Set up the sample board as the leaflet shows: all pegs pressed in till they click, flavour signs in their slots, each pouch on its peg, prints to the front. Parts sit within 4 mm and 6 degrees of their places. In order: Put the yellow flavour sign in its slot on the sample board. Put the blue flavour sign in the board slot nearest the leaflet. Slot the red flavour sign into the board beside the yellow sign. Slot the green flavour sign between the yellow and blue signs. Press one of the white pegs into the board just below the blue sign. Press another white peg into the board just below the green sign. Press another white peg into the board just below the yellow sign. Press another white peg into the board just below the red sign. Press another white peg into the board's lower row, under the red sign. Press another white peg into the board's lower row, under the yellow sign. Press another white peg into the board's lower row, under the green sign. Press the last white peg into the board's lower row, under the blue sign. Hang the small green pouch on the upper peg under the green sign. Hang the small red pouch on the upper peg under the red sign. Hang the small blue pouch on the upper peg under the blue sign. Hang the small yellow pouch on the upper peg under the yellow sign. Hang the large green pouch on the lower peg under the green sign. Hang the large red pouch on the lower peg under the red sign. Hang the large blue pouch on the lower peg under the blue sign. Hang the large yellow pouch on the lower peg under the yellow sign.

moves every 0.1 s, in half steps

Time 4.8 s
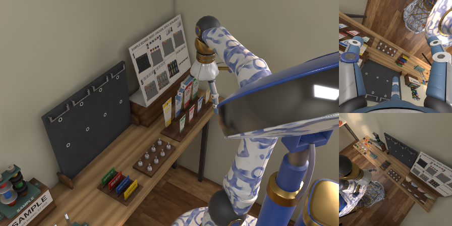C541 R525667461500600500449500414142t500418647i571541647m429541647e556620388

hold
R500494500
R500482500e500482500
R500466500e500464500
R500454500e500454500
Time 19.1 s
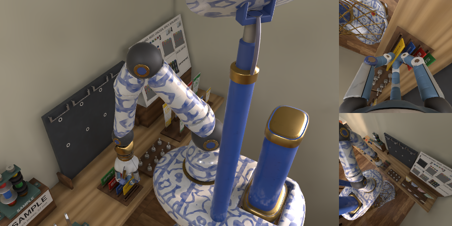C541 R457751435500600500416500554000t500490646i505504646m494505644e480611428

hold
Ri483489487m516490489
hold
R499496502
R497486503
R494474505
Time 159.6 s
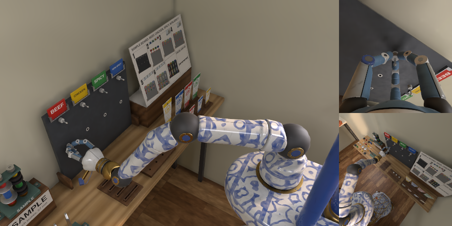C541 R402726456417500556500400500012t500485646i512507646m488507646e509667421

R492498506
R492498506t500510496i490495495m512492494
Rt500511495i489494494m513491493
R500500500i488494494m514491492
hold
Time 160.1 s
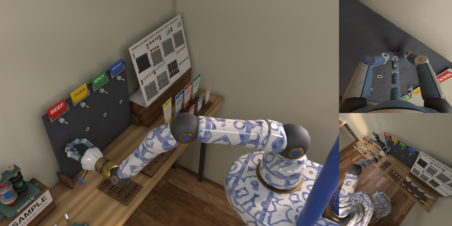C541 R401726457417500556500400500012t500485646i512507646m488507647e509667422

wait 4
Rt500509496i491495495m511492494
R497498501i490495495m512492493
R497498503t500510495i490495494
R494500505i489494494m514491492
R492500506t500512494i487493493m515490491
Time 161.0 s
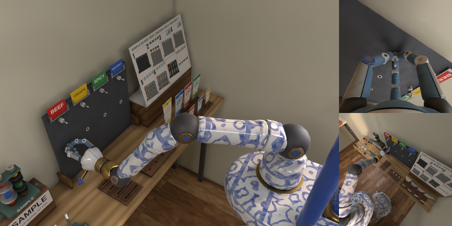C541 R401726457417500555500400500012t500486646i511507646m488507647e509668422

Rt500513493i486492491m517489489
R492500506i485492491m518489489
R489498507
R489498507
R489500509
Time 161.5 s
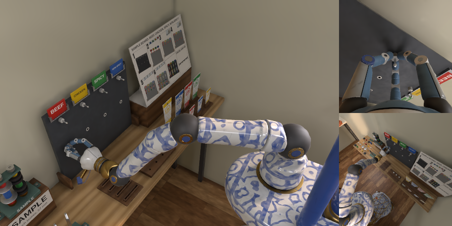C541 R400726457417500556500400500011t500486646i511506645m488507646e509668422

R489500509
R489498507
R489498507
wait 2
R494500505
R497500501
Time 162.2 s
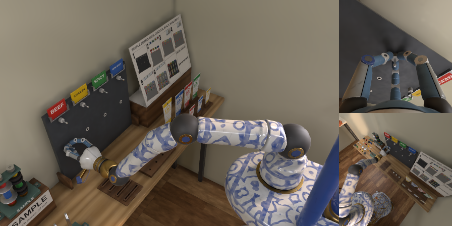C541 R400726458417500556500400500011t500486646i511506645m488507646e509669422

R500500500
R503500499
R503500499
R503500499t499509496i490495495m513492493
Rt499509496
Rt499510495i489494494m514491492
R503500499i490495494m513491492
Rt499511495i488494493m515490491
Rt499509496i490495495m512492493
R503498499t500503499i497498499m504497498
R501498498t500499500i501500500m499500500
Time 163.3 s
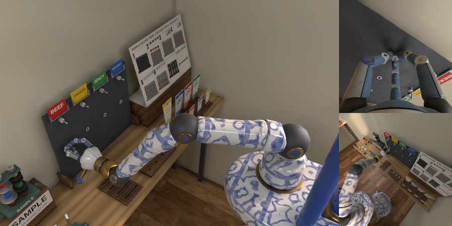C541 R400726457417500555500400500014t500484647i512507646m487507647e509668422

Rt500499500i501501500m499501500
Rt500498500i502501500m499501500
R505498497t500498500i502501500m499501500
R510498495t500495499i504503500m495503499
R516500490i504503500
R521500486t500498500m497502500
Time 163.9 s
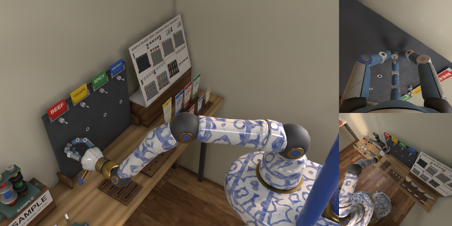C541 R402726456417500555500400500023t500479646i516509646m483510646e509666421

R529500482i503501500
R531498480
R527500481
R521500486t500499500
R513500492
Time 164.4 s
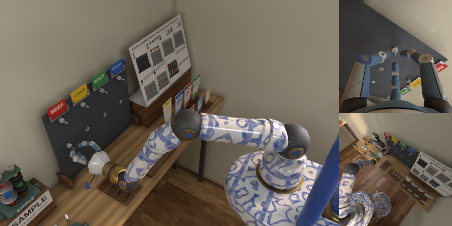C541 R409726451417500555500400500026t500479647i519510646m481511647e510661419

hold
hold
hold
R510498495i500501500m499500499
R523498486t500499500i501501500m499501499
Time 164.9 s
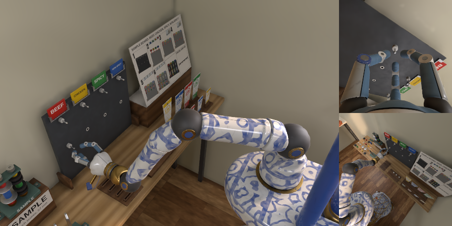C541 R411726450417500555500400500027t500478646i519511646m481511647e511661419

R535500484497502497500m499501500
R541504490494502492500t500498500m498501500
R542508505488500484500t500499500
R543510518484500476500t500499500i501501500
R541512523481500473500
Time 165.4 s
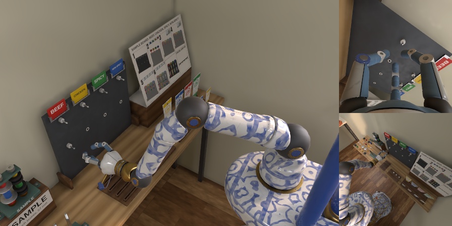C541 R421728450418513555489401507030t500476647i520511646m480512646e514650420

R538514525482500471500t500499500i502501500m499501500
R537512528482500471500
R540512527479500473500t500498500m499501500
R540512527479502473500t500499500
R538512527482500471500t500499500i501501500m499501500
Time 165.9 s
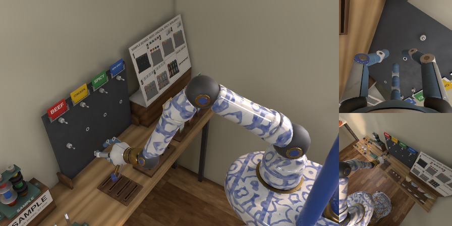C541 R431733457424542550465409523034t500475647i521512646m479513646e521637427

R538512527482500471500
R540512527480500471500
R540514527480500471500
R540514527482500471500
R539516529482500471500
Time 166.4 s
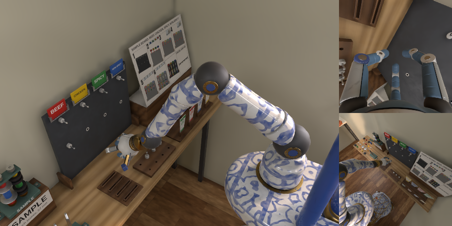C541 R443738464440569540441428537035t500474647i522513646m478513646e527628432

R540516527480500471500
R540520525480500471500
R535514523481500473500e471530386
R531506522481500475500
R536508524481500473500e472542441
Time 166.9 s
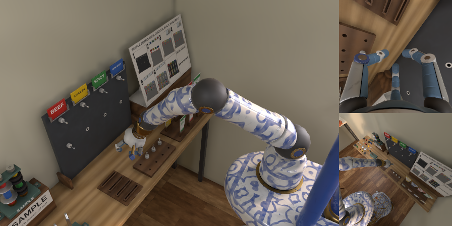C541 R453742471459588525426452548035t500474647i522513646m478513646e524631416

R541514530482500471500
R540516527482500469500
R540518527482500469500
R540516527482500471500
R538518527481500473500
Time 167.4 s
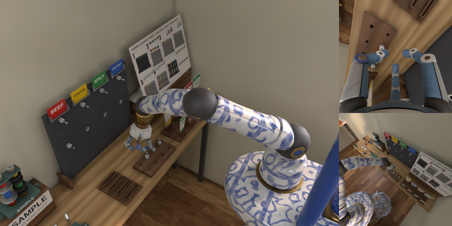C541 R464746477484598510417481553035t500474647i522513646m478513646e518640417

R536520526481500473500
R531532522484500476500
R526546519489500482500
R516558509
R507560504
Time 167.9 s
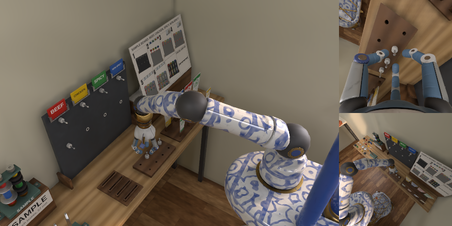C541 R471758482500600500416500554035t500474647i522513646m478513646e514650427

R502550501500500500500
R500536500e492528504
R498518499
hold
R500498500
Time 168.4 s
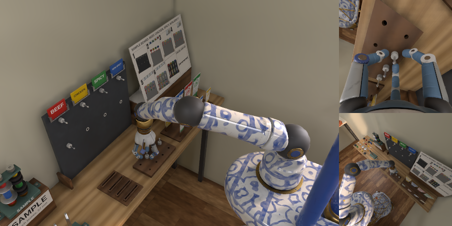C541 R471764482500600500416500554035t500474647i522513646m478513646e512656428

hold
R500500500
R501504498
R501506498t500503500i498499500m502498500
R501504498t500502499i498498499m502498499
Rt500506498i493496497m507496497
